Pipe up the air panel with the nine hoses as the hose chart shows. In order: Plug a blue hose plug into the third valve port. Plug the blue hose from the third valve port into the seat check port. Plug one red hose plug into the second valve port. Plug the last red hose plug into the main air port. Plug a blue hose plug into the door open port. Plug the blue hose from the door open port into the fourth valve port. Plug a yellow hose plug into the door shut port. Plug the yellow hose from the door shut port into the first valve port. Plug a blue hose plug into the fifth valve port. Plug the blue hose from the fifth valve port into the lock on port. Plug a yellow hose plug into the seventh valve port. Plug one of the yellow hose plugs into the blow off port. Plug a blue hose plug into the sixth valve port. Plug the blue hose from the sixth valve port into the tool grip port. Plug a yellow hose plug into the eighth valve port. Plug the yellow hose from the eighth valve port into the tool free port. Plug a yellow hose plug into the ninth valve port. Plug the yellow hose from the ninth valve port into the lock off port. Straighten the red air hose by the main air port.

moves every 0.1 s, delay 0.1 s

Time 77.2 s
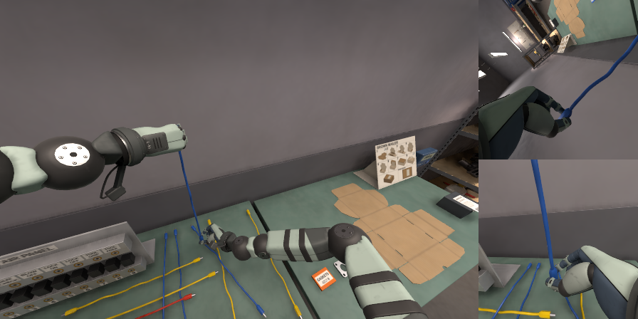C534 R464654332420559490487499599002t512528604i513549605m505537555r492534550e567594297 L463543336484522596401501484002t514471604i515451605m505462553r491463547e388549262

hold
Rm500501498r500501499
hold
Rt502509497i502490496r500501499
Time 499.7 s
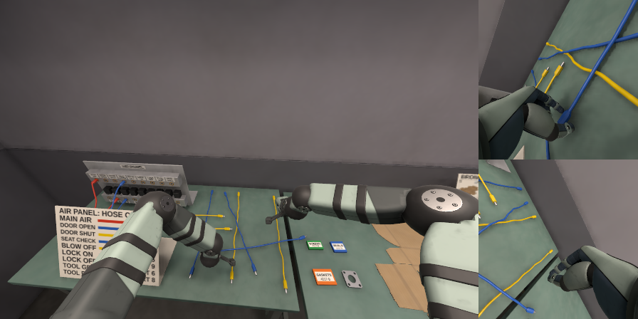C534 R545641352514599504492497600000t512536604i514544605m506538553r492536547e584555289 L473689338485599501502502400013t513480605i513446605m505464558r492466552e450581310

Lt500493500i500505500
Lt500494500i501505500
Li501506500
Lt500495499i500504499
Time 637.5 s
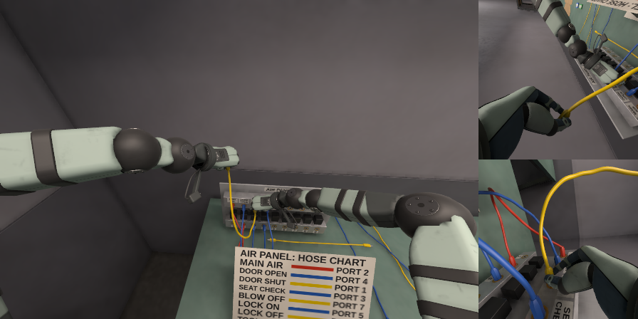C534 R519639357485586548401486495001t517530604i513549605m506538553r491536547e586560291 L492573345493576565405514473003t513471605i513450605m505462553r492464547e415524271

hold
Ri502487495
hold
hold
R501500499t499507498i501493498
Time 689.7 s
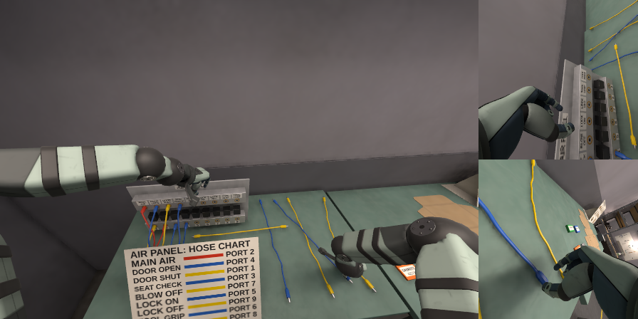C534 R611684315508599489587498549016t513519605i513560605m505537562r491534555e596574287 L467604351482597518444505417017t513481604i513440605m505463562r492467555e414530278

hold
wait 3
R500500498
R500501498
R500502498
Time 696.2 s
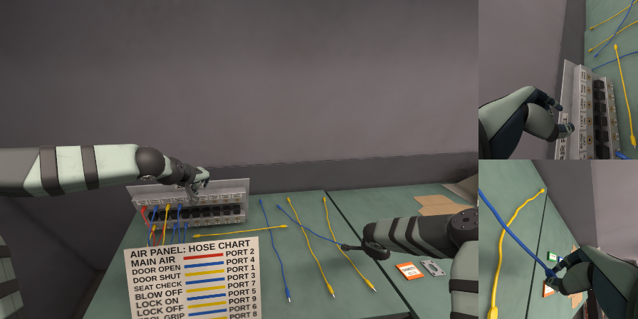C534 R633663327537592485553493585002t513529605i514550605m505538552r491536547e600558281 L467603351482597518444505417017t513481604i513440605m505463562r492467555e414530278

R520493509497492496500
R521494510498492496500
R520495510498492496500
R519496509498493497500
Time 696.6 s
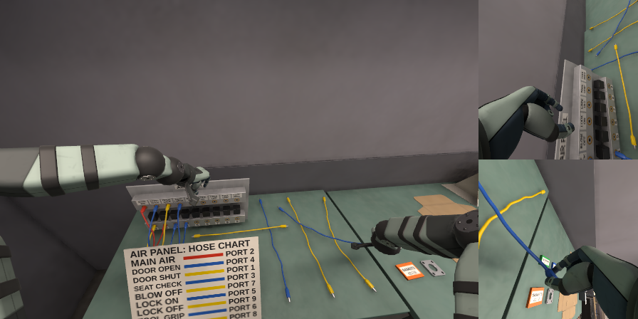C534 R642661331544589486541494591002t514529605i514550605m505538552r491536547e601558280 L467603351482597518444505417017t513481604i513440605m505463562r492467555e414530278

R516497507498494497500
R512498505499495498500
R508498503499497498500
hold
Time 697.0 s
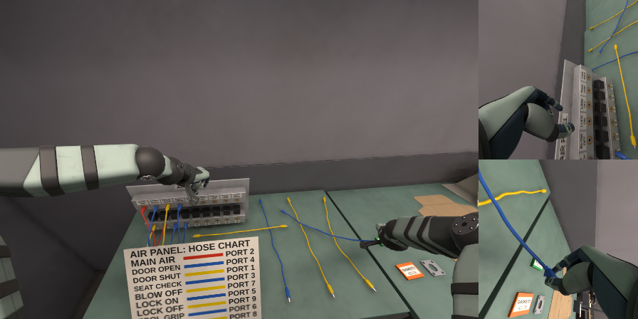C534 R649660335548587488533495594002t514529605i514550605m505538552r491536547e602560280 L467603351482597518444505417017t513481604i513440605m505463562r492467555e414530278

hold
R499499499
hold
R499499499
R498499499
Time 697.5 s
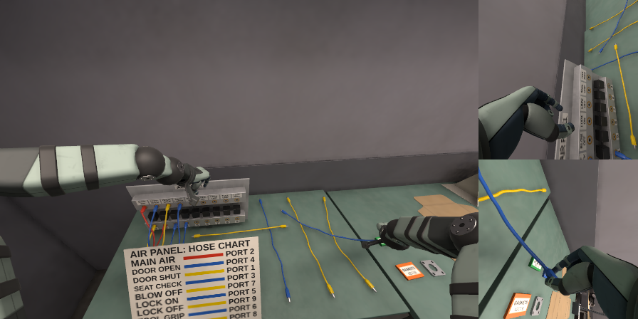C534 R650660335549586488532495595002t514529605i514550605m505538552r491536547e602561280 L467603351482597518444505417017t513481604i513440605m505463562r492467555e414530278

R497499500 B500499499
R495499500500499500500 B501498498
R494499500 B502497497
R493499501 B502496497
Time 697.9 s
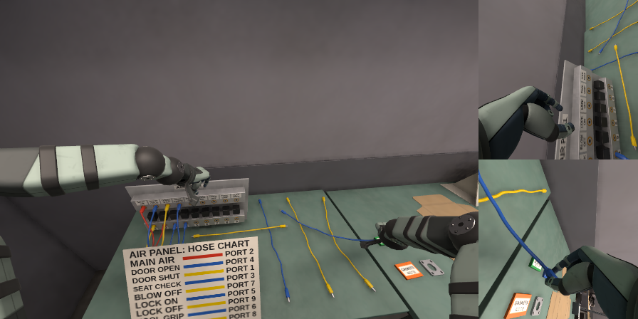C534 R649660336549586488531495595002t514529605i514550605m505538552r491536547e602560281 L467603351482597518444505417017t513481604i513440605m505463562r492467555e414530278

R491499503500499500500 B502495496
R489499502 B502494495
R488498502501499500500 B503493495
R487499502501499500500 B503492494
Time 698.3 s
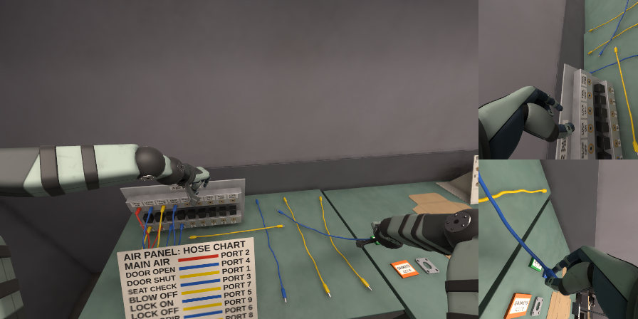C534 R645660337550586489530495595002t514529605i514550605m505538552r491536547e600560282 L467603351482597518444505417017t513481604i513440605m505463562r492467555e414530278

R486499503500499500500 B503492494
R484500504500498500500 B503491493
R482499504500498500500 B504490492
R481499503500498500500 B505489491
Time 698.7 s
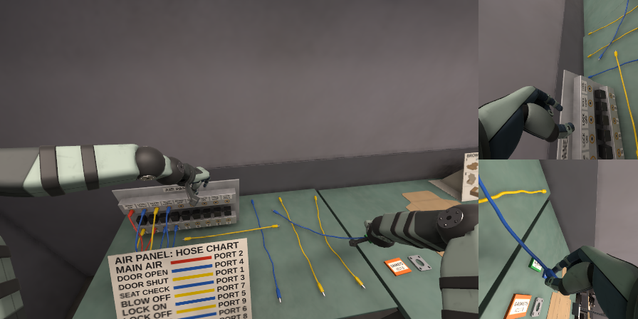C534 R639660339550586490528495596002t514529605i514550605m505538552r491536547e597559283 L467603351482597518444505417017t513481604i513440605m505463562r492467555e413530278

R481499504e494499505 B505489491
R479499505500498500500 B505488491
R478499504500498500500 B505488490
R477500504500498500500 B505487490
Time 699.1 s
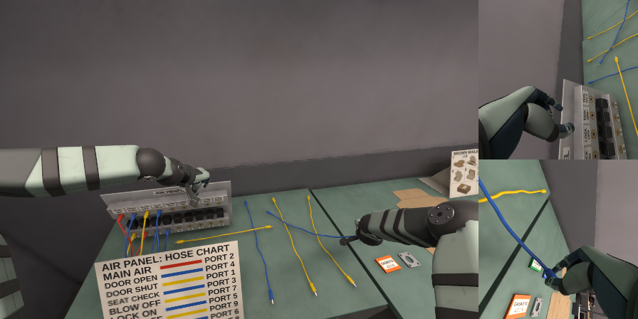C534 R629660341550586492525495597002t514529605i514550605m505538552r491536547e594559286 L467604351482597518444505417017t513481604i513440605m505463562r492467555e414530278

R476499504500498500500 B505486489
R474499504500498500500 B505486489
R474499504500498500500t502512496i501490497 B506485488
R473499504500497500500 B506485488
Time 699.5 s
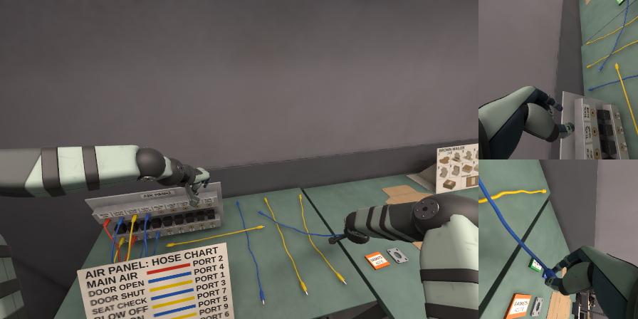C534 R620660343550586493522495597002t514529605i514550605m505538552r491536547e589558288 L467604351482597518444505417017t513481604i513440605m505463562r492467555e413530278

R473499504500497500500 B506485488
R472499504500498500500 B506484487
R472499504500498500500 B507484487
R472500504500497500500 B507484487
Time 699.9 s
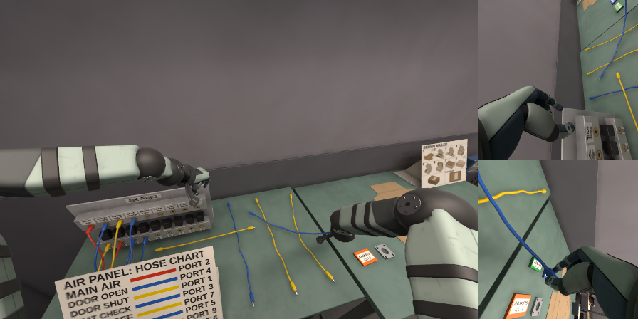C534 R608660345551586495518495598002t514530604i513551606m505538552r491536547e583558291 L467604351482597518444505417017t513481604i513440605m505463562r492467555e414530279

R471500503500497500500 B507484487
R470499503500497500500 B506483487
R471499503 B506483487
R471499502500498500500e487504505 B507483487
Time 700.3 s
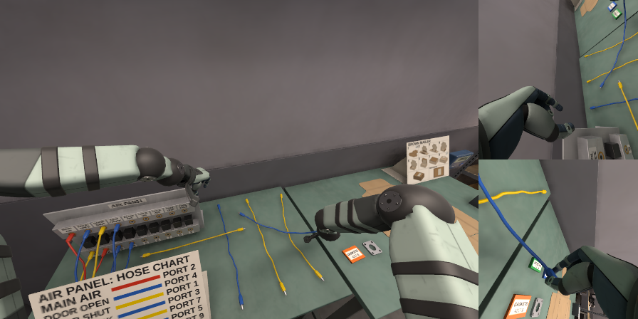C534 R597660347551586497515495599002t514530604i513551606m505538552r491536547e576558293 L467604351482597518444505417017t513481604i513440605m505463562r492467555e413530278

R470499502500497500500 B507484487
R471500502500497500500t500510496i501488496 B506484487
R471500502500497500500 B506484487
R471499501500497500500 B507483487
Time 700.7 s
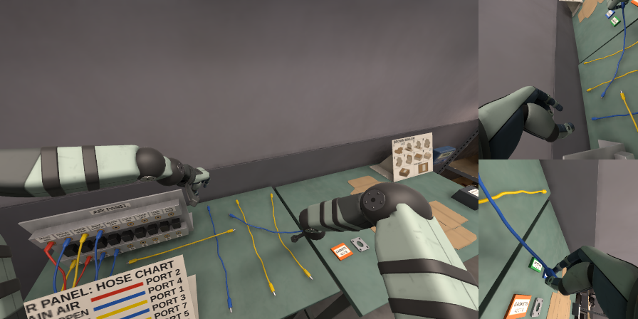C534 R584660348551586499511495599002t514529604i513551606m505538552r491536547e570558295 L467604351482597518444505417017t513481604i513440605m505463562r492467555e413530277

R472498500 B507484487
R473499501500498500500 B506484487
R473500501500497500500 B506485488
R473499500500497500500 B506485488
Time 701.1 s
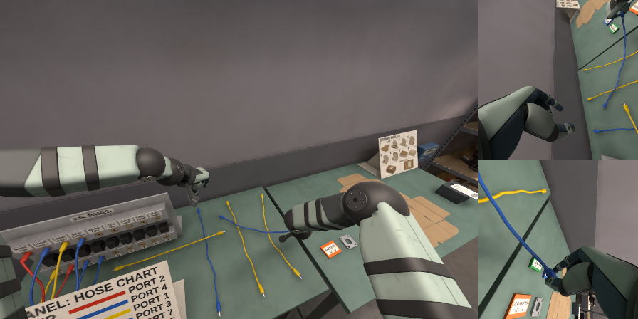C534 R572660349551586500507495600002t514529604i513550605m505538552r491536547e563559296 L467604351482597518444505417017t513481604i513440605m505463562r492467555e413530278

R474499499 B506486489
R476499499500498500500 B506486489
R476500499 B505486489
R477499499500498500500 B505487489
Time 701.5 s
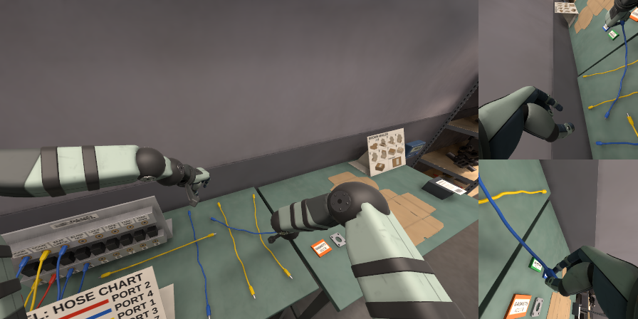C534 R560660349551586502504496600002t514529604i513550605m505538552r491536547e555560297 L467604351482597518444505417017t513481604i513440605m505463562r492467555e414530278

R479499499500498500500 B505488490
R480499499501498500500 B505488491
R481500499500498500500 B504489492
R482499498500498500500 B504490492
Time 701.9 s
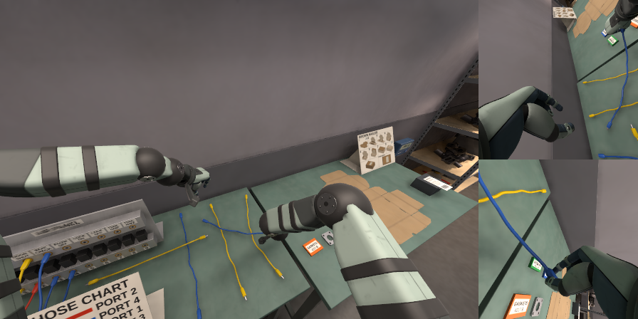C534 R552660349551586504501495600002t514529604i513550605m505538552r491536547e550561297 L467604351482597518444505417017t513481604i513440605m505463562r492467555e413530278

R483499498500498500500 B504490492
R485499498 B504491493
R487500498500499501500 B503492494
R488500498 B503493494
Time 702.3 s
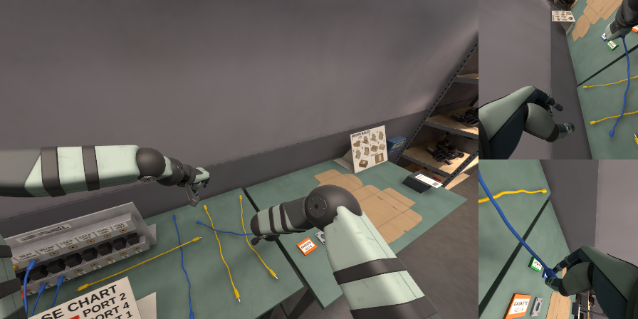C534 R545660349550586504499496600002t514529604i513550605m505538552r491536547e545562297 L467604351482597518444505417017t513481604i513440605m505463562r492467555e414530278

R488499498500499500500 B503493495
R491499499t499510497i502488496 B502494495
R493499499500499500500 B502495496
R494499498 B501497497
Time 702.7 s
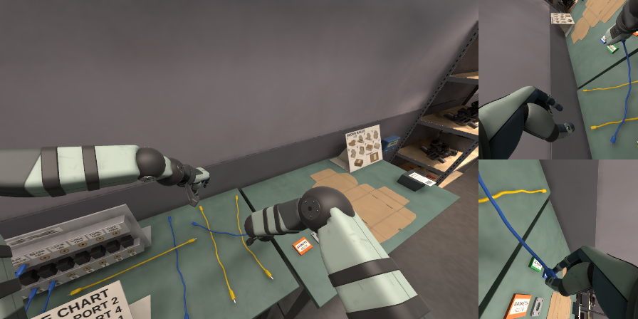C534 R541660349550586505498496600002t513529604i513550605m505538552r491536547e542563296 L467604351482597518444505417017t513481604i513440605m505463562r492467555e414530278

R495499498501499500500 B501498498
B501498498
R499499498
hold
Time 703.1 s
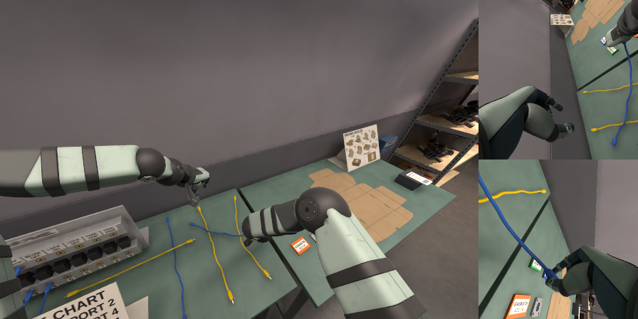C534 R539660349550586506497495600002t512529604i513550605m505538552r491536547e542563296 L467604351482597518444505417017t513481604i513440605m505463562r492467555e414530278

R501499499
hold
hold
L498502501
L495506504500499500500
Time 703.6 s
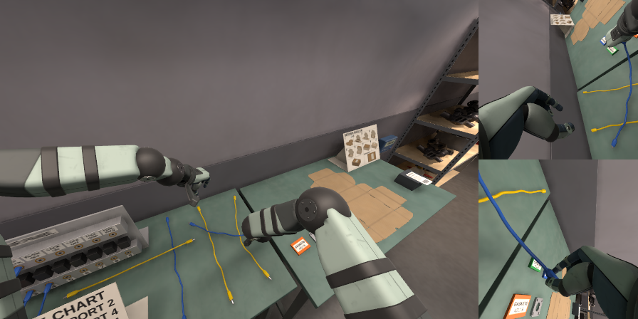C534 R539660349550586506497495600002t512529604i513550605m505538552r491536547e541563296 L467604351482597518444505417017t513481604i513440605m505463562r492467555e414530278

L491512507
L488516509499498499500
L484522511499497499500
L481527513499497499500
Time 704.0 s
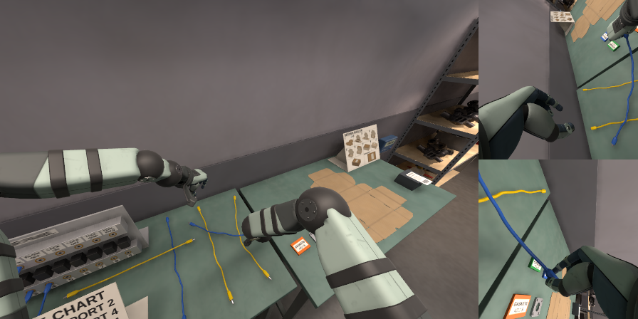C534 R539660349550586506497495600002t512529604i513550605m505538552r491536547e541563296 L462610354482597517446505416017t513481604i513440605m505463562r492467555e412535281

L482529513499498499500
L483529513499497499500
Rt502511497i502489496 L484529512500497499500
L484530511500497499500
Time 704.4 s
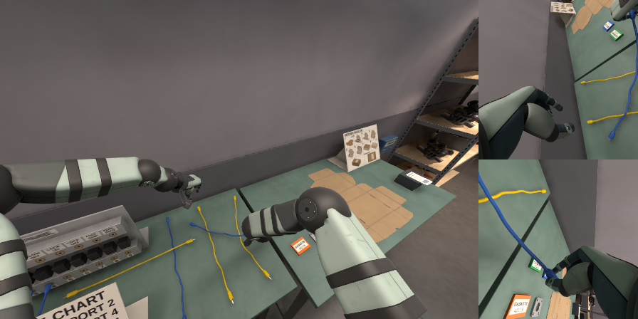C534 R539660349550586506497495600002t512529604i513550605m505538552r491536547e542563296 L455621360483597515449504414017t513481604i513440605m505463562r492467555e411540285

L485530510499497499500
L486530509499497499500
L488530509499497499500
L489531508499497499500e500524512
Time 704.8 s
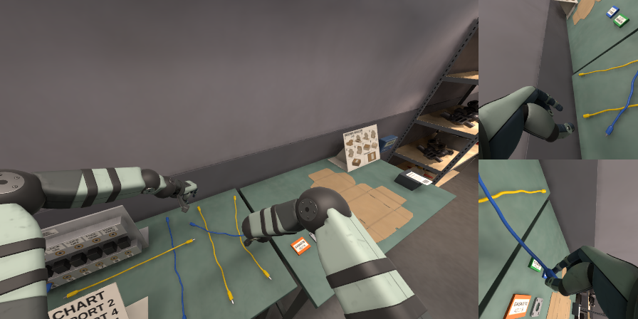C534 R539660349550586506497495600002t513529604i513550605m505538552r491536547e542563296 L448634365484598513453504412017t513481604i513440605m505463562r492467555e410548289

L491531507500498499500
L491531506500497499500
L492531506499497499500
L493531505499497499500
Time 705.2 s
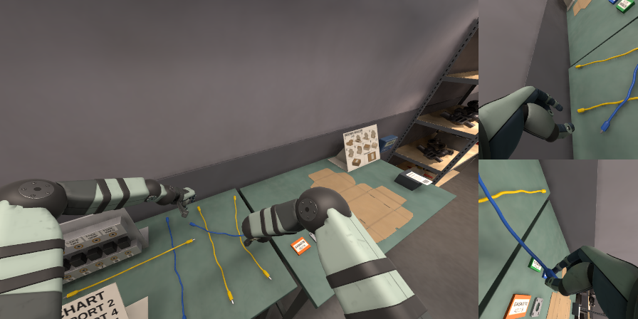C534 R539660349550586506497495600002t513529604i513550605m505538552r491536547e542563296 L444648368485598511457503410017t513481604i513440605m505463562r492467555e410557293

L494531504499497499500
L495531503500497499500
L497532501500498499500
L498532500499498499500
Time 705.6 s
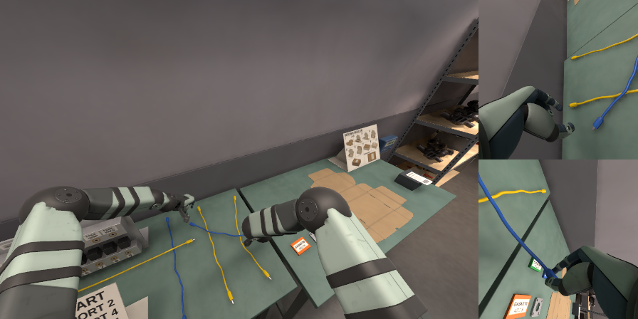C534 R539660349550586506497495600002t513529604i513550605m505538552r491536547e542563296 L440663371486599508461502408017t513481604i513440605m505463562r492467555e413568298

L499532500499497499500
L500531500
L501528499
L501523498
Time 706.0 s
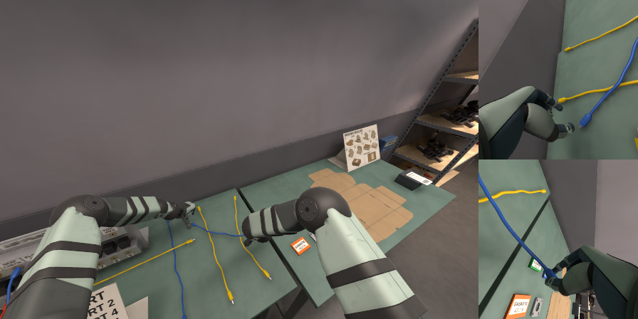C534 R539660349550586506497495600002t513529604i513550605m505538552r491536547e542563296 L440677371487599506464501407017t513481604i513440605m505463562r492467555e417578301

L501517498
L500511498
L501506498
hold
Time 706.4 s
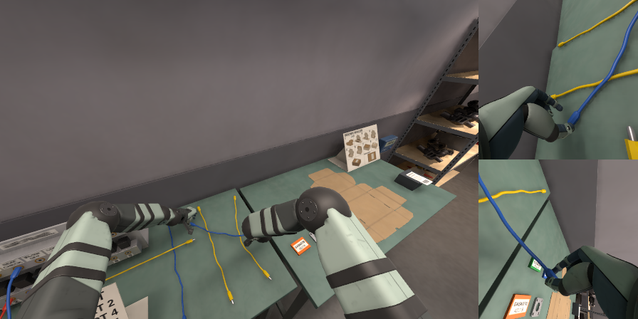C534 R539660349550586506497495600002t513529604i513550605m505538552r491536547e542563296 L440684371487599507464502407017t513481604i513440605m505463562r492467555e418583302

L501499499
hold
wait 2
L501498499e499504499
L502497499
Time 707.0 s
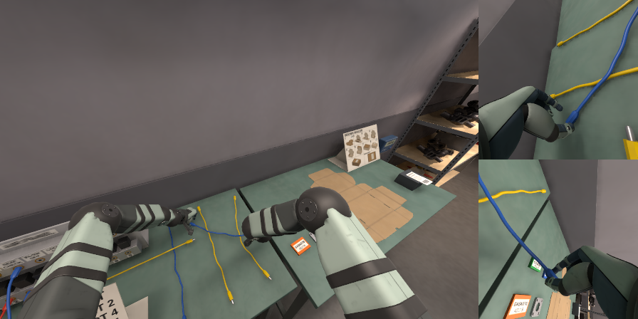C534 R539660349550586506497495600002t513529604i513550605m505538552r491536547e542563296 L440685371487599507464502407017t513481604i513440605m505463562r492467555e418583302

hold
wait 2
L501499499
L501500499
L501501499
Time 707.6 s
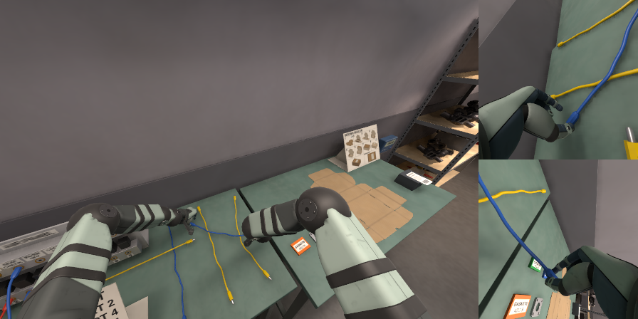C534 R539660349550586506497495600002t513529604i513550605m505538552r491536547e542563296 L440684371487599507464502407017t513481604i513440605m505463562r492467555e418583302

L501502499500499500500
L501502499
L501503499
L501504499500500499500
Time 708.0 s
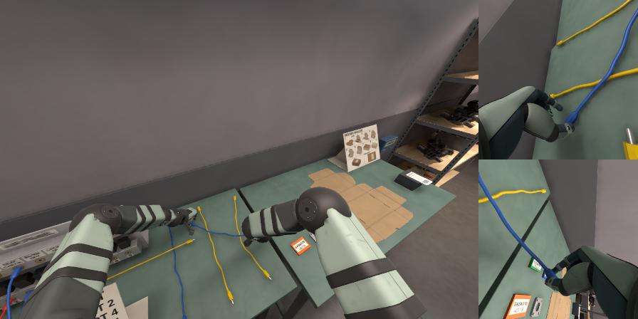C534 R539660349550586506497495600002t513529604i513550605m505538552r491536547e542563296 L440686371487599507465502407017t513481604i513440605m505463562r492467555e418585302

L501504499
L501503499
L501503499
L501504499
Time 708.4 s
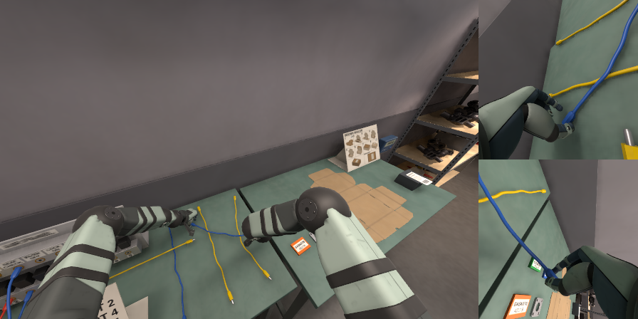C534 R539660349550586506497495600002t513529604i513550605m505538552r491536547e542563296 L440688371488599506465502407017t513481604i513440605m505463562r492467555e419586302

L501504499500499500500
L500503498
L500502498
L500502499
